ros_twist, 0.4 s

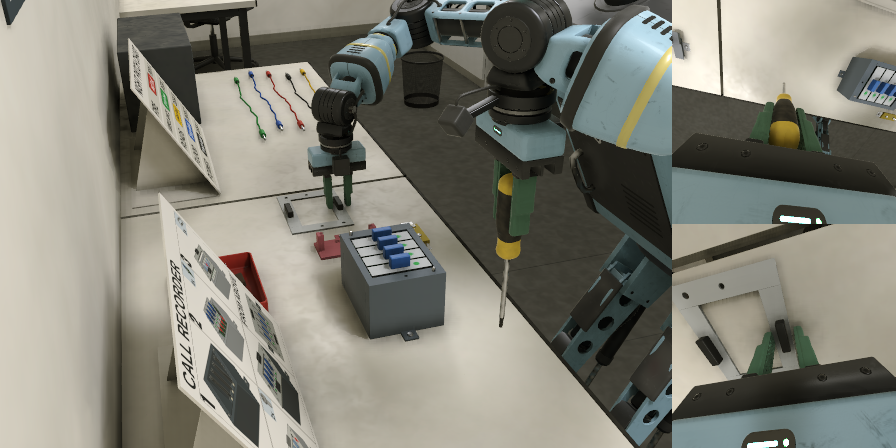R 471 -357 17, 0 0 -100, -100 0 0, 28. L 436 313 312, -1 0 -100, 1 -100 0, 29. Base. Camera 794 965 702, -20 -85 -48, -97 25 -4

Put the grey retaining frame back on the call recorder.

right_twist: {linear: {x: 0.002, y: 0.000, z: 0.000}, angular: {x: 0.00, y: 0.00, z: 0.00}}
right_gripper: {position: 0.000}
left_twist: {linear: {x: 0.000, y: 0.000, z: 0.000}, angular: {x: 0.00, y: 0.00, z: 0.00}}
left_gripper: {position: 0.000}
cmd_vel: {linear: {x: 0.000, y: 0.000}, angular: {z: 0.000}}
